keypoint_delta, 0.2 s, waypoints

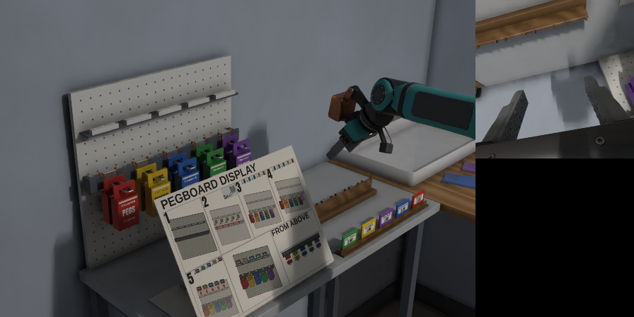R 271 642 1535, -43 79 43, -72 -1 -70, 70. Camera 1672, 0 40 92, 100 0 0

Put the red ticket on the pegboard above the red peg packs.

R570529508497495505497496505
